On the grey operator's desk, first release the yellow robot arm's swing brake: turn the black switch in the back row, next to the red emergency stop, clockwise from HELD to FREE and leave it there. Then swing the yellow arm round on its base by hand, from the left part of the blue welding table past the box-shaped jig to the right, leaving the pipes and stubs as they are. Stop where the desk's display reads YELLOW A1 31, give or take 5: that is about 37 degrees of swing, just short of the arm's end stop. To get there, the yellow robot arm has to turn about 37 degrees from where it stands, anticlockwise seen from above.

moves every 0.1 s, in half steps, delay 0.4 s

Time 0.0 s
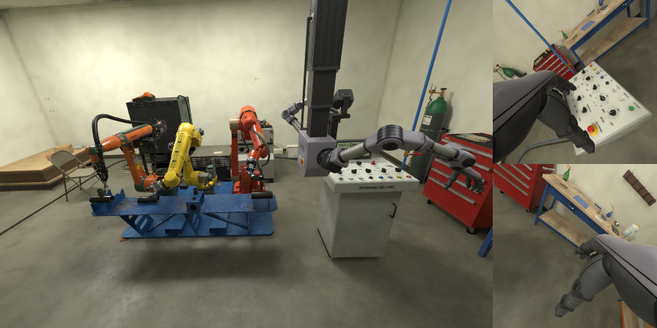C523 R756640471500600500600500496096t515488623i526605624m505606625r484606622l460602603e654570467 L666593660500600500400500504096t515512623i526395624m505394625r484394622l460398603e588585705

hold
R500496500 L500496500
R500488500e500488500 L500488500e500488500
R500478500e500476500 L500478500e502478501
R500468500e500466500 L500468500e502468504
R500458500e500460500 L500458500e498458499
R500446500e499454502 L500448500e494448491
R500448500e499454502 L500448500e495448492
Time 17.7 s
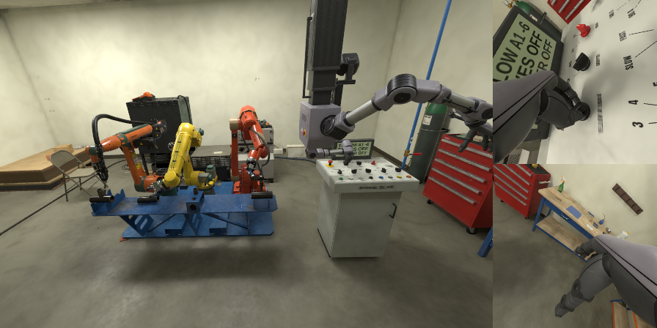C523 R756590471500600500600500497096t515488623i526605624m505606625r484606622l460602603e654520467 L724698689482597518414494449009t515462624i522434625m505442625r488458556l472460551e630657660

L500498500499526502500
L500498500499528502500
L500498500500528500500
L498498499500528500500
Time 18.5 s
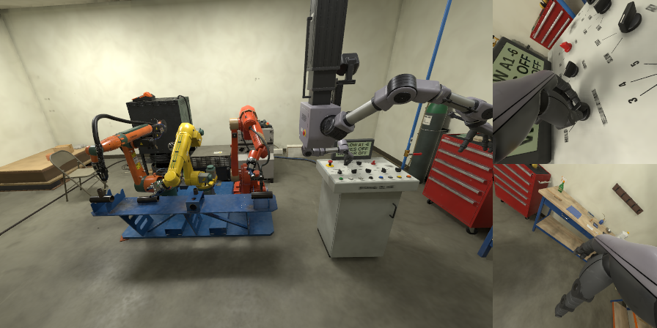C523 R756590471500600500600500497096t515488623i526605624m505606625r484606622l460602603e654520467 L723698689490597523402494483009t515462624i522434625m505442625r488457556l472460551e623654669

L498498499500530500500
L498498499501528503500
L500498500501528503500
L498498499500528500500
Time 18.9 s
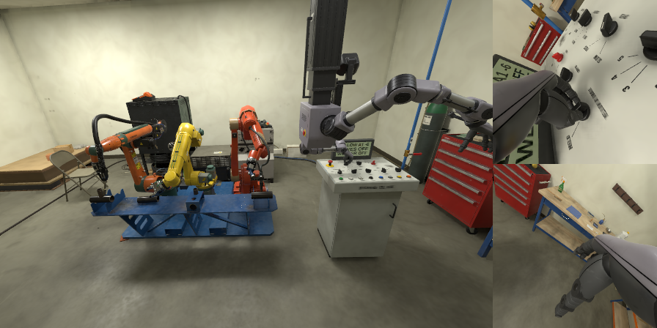C523 R756590471500600500600500497096t515488623i526605624m505606625r484606622l460602603e654520467 L723698689495597525400494505009t515462624i522434625m505442625r488457556l472460551e621651675

L498498499500526500500
L498498499499526502500
L498498499499524502500
L498498499501522503500
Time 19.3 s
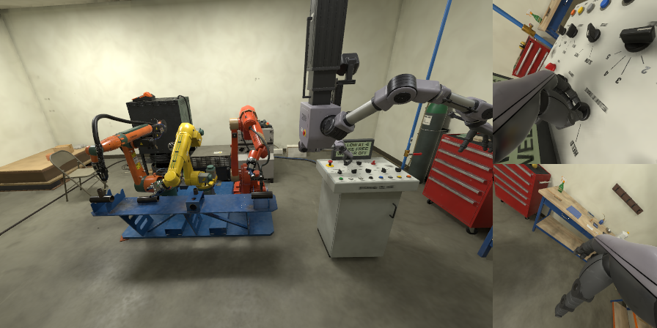C523 R756590471500600500600500497096t515488623i526605624m505606625r484606622l460602603e654520467 L723698689500597525404494526009t515462624i522434625m505442625r488457556l472460551e619648681

L498498499502522501500
L498498499500520500500
L498498499500516500500
L498498499501514503500
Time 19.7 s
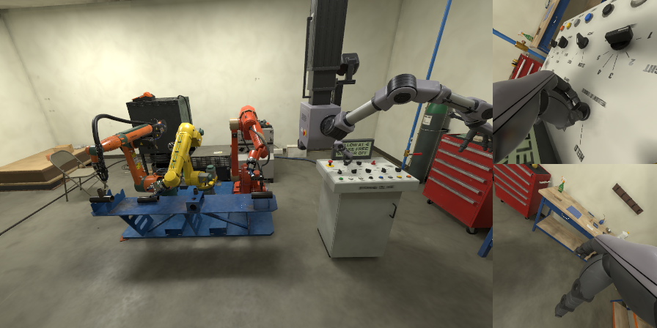C523 R756590471500600500600500497096t515488623i526605624m505606625r484606622l460602603e654520467 L723698689505597525410494543009t515462624i522434625m505442625r488457556l472460551e619645686

L498498499501512503500
L498498499499510502500
L498498499500506500500
L499498497502504501500
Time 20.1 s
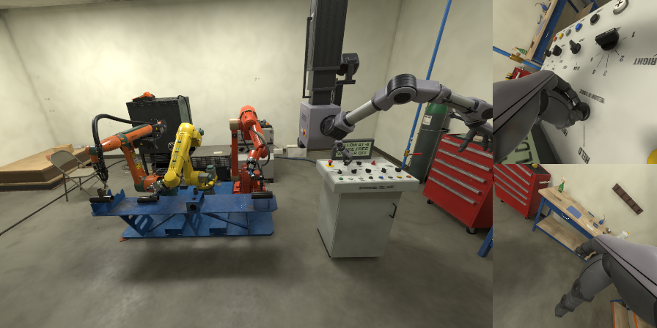C523 R756590471500600500600500497096t515488623i526605624m505606625r484606622l460602603e654520468 L723698689509597524417494555009t515462624i522434625m505442625r488457556l472460551e620642689

hold
hold
Lt506469485i498519493m500514492
Lt502489496i499507498m500505498
